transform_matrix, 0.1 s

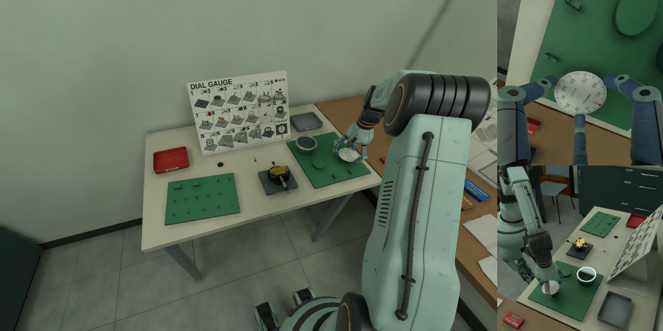R 465 -372 56, 0 -1 -100, 100 -1 0, 75, tips 0 -45 147, 39 23 147, -40 23 147. Base. Head -17 50. Camera 48 187 649, 62 -19 -77, -29 -96 0
matrix: 0.012 1.000 -0.002 0.465 1.000 -0.012 -0.005 -0.372 -0.005 -0.002 -1.000 0.056; gripper: 0.075; thumb: 0.000 -0.045 0.147; index: 0.039 0.023 0.147; middle: -0.040 0.023 0.147
base: 0.000 0.000 0.000
head: -0.297 0.871

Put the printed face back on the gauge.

matrix: 0.012 1.000 -0.002 0.465 1.000 -0.012 -0.005 -0.372 -0.005 -0.002 -1.000 0.059; gripper: 0.061; thumb: 0.000 -0.043 0.147; index: 0.037 0.021 0.147; middle: -0.038 0.022 0.147
